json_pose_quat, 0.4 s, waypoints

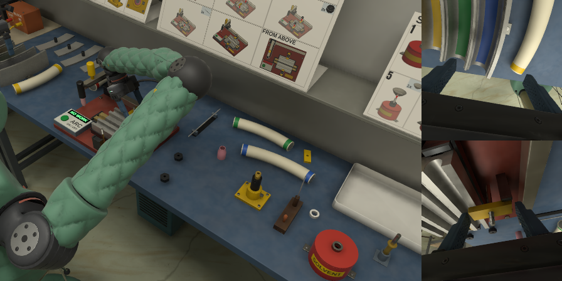R 649 45 86, 3 -50 -87, 100 5 0, 74. L 507 652 167, 0 0 -100, 0 -100 0, 110. Camera -112 -808 992, 62 40 -68, 60 -79 8
{"right": {"position": [0.649, 0.045, 0.086], "rotation": [0.186, 0.665, 0.702, -0.177], "gripper": 0.074}, "left": {"position": [0.507, 0.652, 0.167], "rotation": [0.001, 1.000, 0.000, -0.001], "gripper": 0.110}}

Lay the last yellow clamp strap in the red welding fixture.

{"right": {"position": [0.649, 0.045, 0.097], "gripper": 0.079}, "left": {"rotation": [0.000, 1.000, 0.000, -0.001]}}
